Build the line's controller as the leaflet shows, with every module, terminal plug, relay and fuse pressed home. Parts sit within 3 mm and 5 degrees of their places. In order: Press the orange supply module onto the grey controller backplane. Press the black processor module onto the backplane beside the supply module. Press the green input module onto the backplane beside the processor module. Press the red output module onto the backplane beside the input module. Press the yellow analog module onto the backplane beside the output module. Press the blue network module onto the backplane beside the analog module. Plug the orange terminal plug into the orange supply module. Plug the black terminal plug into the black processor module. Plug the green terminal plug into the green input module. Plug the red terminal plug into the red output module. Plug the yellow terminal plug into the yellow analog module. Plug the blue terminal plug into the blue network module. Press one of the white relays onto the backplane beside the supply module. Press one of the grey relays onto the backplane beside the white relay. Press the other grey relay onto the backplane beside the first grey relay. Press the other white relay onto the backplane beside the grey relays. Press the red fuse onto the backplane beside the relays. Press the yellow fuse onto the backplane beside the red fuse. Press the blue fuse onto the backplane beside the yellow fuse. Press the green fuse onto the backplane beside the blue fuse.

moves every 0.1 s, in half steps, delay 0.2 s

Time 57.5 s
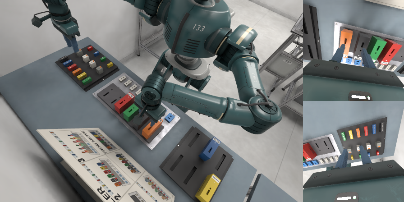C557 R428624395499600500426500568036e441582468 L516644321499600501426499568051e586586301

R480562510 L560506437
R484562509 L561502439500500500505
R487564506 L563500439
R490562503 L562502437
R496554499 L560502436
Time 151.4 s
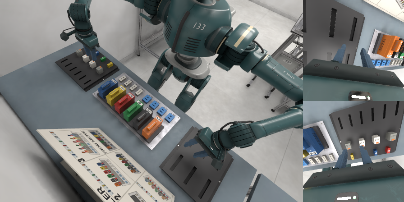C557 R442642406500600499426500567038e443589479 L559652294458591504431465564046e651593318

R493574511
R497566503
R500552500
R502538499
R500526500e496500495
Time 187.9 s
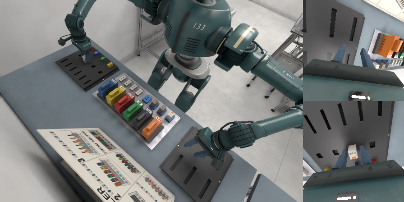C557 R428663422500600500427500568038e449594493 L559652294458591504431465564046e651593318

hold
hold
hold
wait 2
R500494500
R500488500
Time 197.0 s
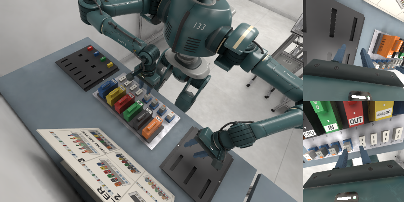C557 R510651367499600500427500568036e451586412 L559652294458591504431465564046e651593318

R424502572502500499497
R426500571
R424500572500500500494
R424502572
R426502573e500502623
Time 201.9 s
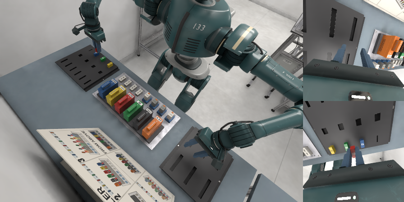C557 R447651427499600500426499568012e455592501 L559652294458591504431465564046e651594318

R572498429
R572500429e462486399
R572500429
R572500429
R573500431
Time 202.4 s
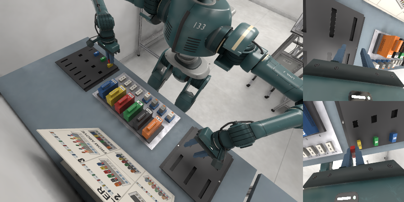C557 R467652408499600500426499568012e443589478 L559652294458591504431465564046e651593318

R572500429e496490380
R574500429 Le500496500
R572500429
R573500431
R568502435
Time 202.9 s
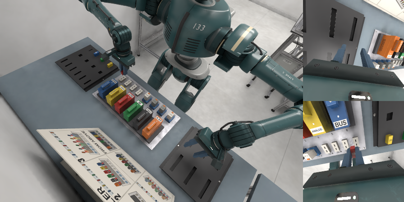C557 R486652389499600500426499568012e440586447 L559652294458591504431465564046e651594318

R559506442
R547516454
R528528470
R514534485
R505528496
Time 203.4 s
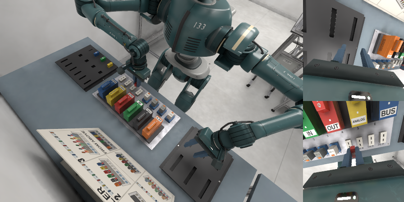C557 R502653373500600500426500568012e447587421 L559652294458591504431465564046e651593318

R500518500
hold
hold
R500500500
hold
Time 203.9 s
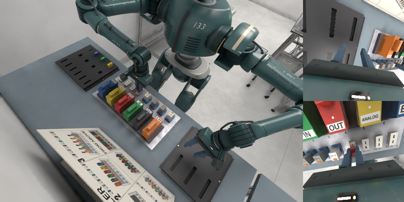C557 R504659371500600500426500568012e448591418 L559652294458591504431465564046e651593318

hold
R500504500
R499506498
R499508498
R500506500
R500506500
R500506500
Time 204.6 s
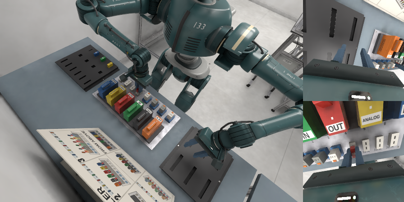C557 R504661371500600500426500568012e448591418 L559652294458591504431465564046e651593318

R500508500
R501508502
R501510502
R501512502
R498512501
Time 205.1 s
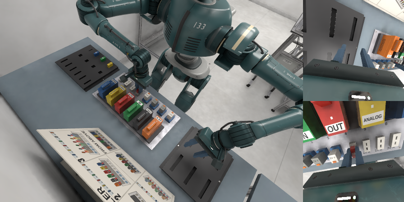C557 R504662371500600500426500568012e448592418 L559652294458591504431465564046e651593318

R498512501
R498514501
R501514502
R501514502
R499516503
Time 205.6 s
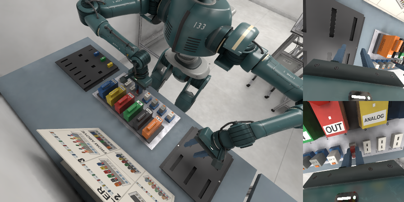C557 R504663371500600500426500568012e448593418 L559652294458591504431465564046e651593318

hold
hold
R499512503
R499506503
R499502503
R501498502
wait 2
R501498502500500500514
hold
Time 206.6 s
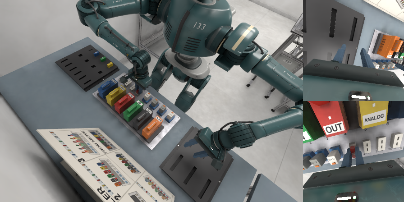C557 R504663371500600500426500568012e448593418 L558652294458591504431465564046e651593318

R498498501
hold
hold
hold
R500490500
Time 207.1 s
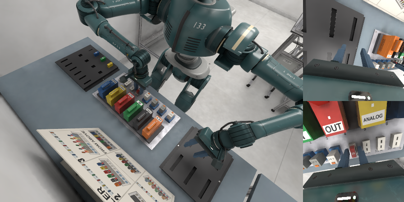C557 R504663371500600500426500568026e448593418 L559652294458591504431465564046e651593318

R500480500
R497468503
R490462509e494472514
R474466525
R460474540
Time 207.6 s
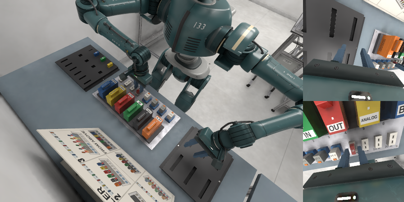C557 R504658372500600500426500568026e447591419 L559652294458591504431465564046e651593318

R446486554
R438496563500500500504
R435502568
R431500569
R431500569e493496613
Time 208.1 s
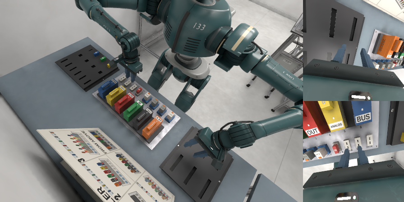C557 R491653384500600499426501568029e441587436 L559652294458591504431465564046e651594318

R431500569 Le500496500
R433500567
R435502566
R437506566503500501503
R441510560
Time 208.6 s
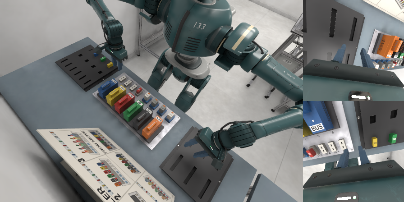C557 R473653403500600499426501568030e440587467 L559652294458591504431465564046e651593318

R457528543501500502495
R475544527
R489546512
R495538504
R500526500
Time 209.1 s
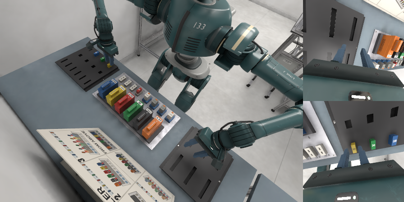C557 R462660415500600500426500568028e446591486 L559652294458591504431465564046e651593318

R500514500500500500500
hold
R500502500
R500500500500500500472
hold
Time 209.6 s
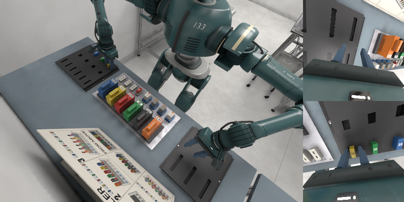C557 R461665415500600500426500568028e446593486 L559652294458591504431465564046e651593318

hold
hold
hold
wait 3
R500496500
R500488500
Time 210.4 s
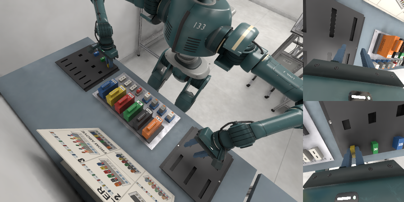C557 R462665415500600500426500568012e446593486 L559652294458591504431465564046e651593318

R498476501
R500464500
R505452494
R514446485
R535460464
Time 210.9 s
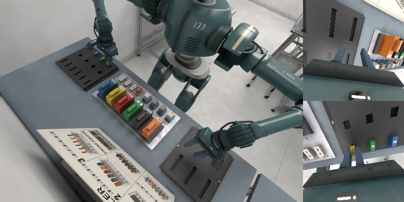C557 R462659415500600500426500568012e446592487 L558652294458591504431465564046e651593318

R554480444e472482415
R565494432
R569498431
R571502430
R572500428e496490380
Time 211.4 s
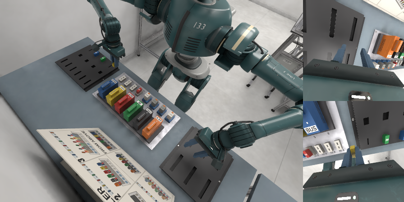C557 R473652402499600500426499568012e441588471 L559652294458591504431465564046e651593318

R569500431
R564500436
R556508445
R545518457
R529526472
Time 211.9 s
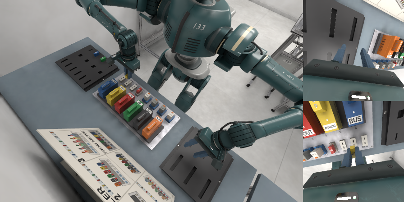C557 R491652384499600500426499568012e440586440 L559652294458591504431465564046e651594318

R514532485
R505528494e501508491
R500518500
hold
hold
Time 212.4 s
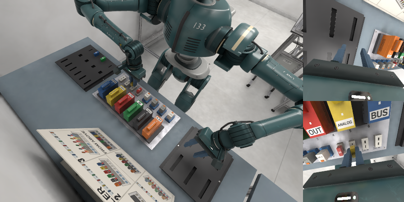C557 R497659379500600500426500568012e443590429 L558652294458591504431465564046e651594318

hold
R499504498
R501506496
R501508496
R499508498
R500508500
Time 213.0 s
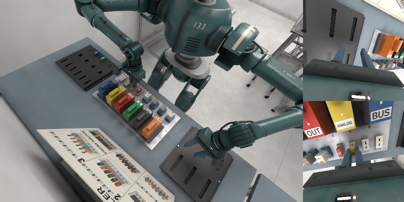C557 R497660378500600500426500568012e443590429 L559652294458591504431465564046e651593318

R500506500
R500506500
R500508500
R500508500
R500510500
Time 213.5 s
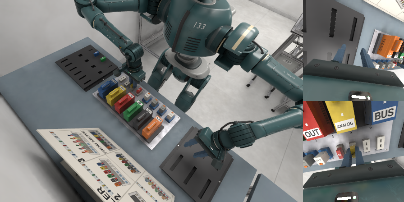C557 R497662378500600500426500568012e443591428 L559652294458591504431465564046e651593318

R500510500
R500512500
R500514500
R500514500
R500514500
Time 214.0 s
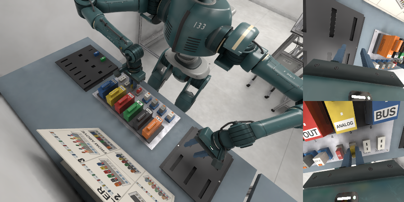C557 R497663378499600500426500568012e443592428 L559652294458591504431465564046e651593318

R498514501
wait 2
R498510501
R498506501
R498500501
R498496501
hold
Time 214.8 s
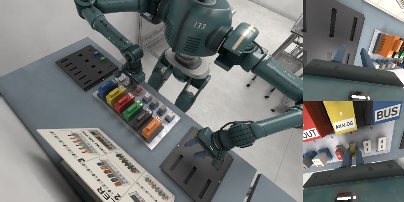C557 R497663378500600500426500568012e443592428 L559653294458591504431465564046e651593318

hold
R498496501500500500514
hold
hold
hold
hold
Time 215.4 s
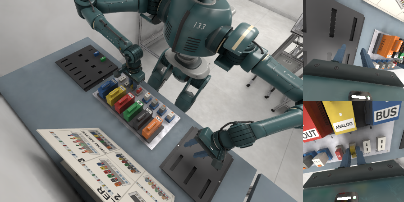C557 R496663378500600500426500568021e443592429 L558652294458591504431465564046e651593318

hold
R502492499
R500482500
R497468503
R490462509
R476466524
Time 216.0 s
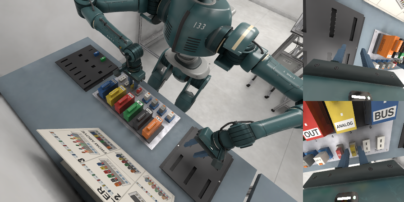C557 R497661378500600500426500568026e443591429 L559652294458591504431465564046e651593318

R459474538
R445486553
R437496561e488494598
R433500567 Le500500500
R433500567500500500504
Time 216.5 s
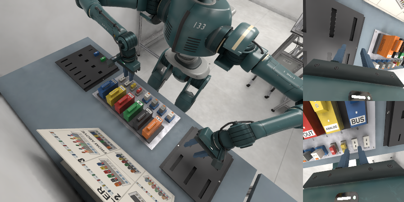C557 R489653386500600499426500568026e440587442 L559652294458591504431465564046e651593318

R435498566
R435502568
R433500567503500501497
R430502566
R428502566
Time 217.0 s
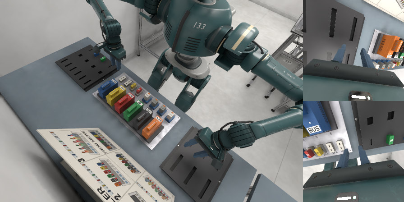C557 R471653404500600499426501568030e441588472 L559653294458591504431465564046e651593318

R431500567
R431500567
R430500566
R434506564
R442512558500500500504
